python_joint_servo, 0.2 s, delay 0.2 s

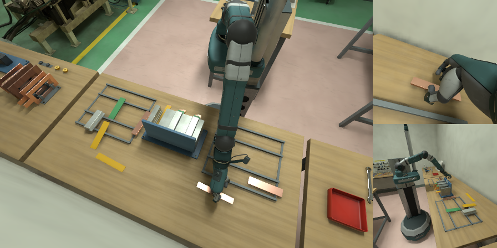R joints -92 65 75 -4 33, 5 724 49, -33 17 -93, 40 92 3, 21, tips 17 22 107, 17 72 107, 6 44 75. Torso joints 743. Base. Camera 127 875 842, 9 -49 -87, -99 -17 -1
arm.servo_j([-1.604, 1.143, 1.309, -0.070, 0.572])
arm.gripper.move(0.021)
arm.move_thumb(0.017, 0.022, 0.107)
arm.move_index(0.017, 0.072, 0.107)
arm.move_middle(0.006, 0.044, 0.075)
torso.move(0.743)
base.move(0.000, 0.000, 0.000)

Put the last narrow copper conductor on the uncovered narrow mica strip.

arm.servo_j([-1.586, 1.155, 1.276, -0.014, 0.488])
arm.gripper.move(0.022)
arm.move_thumb(0.017, 0.022, 0.106)
arm.move_index(0.017, 0.072, 0.108)
arm.move_middle(0.006, 0.044, 0.074)
base.move(0.000, 0.000, -0.001)
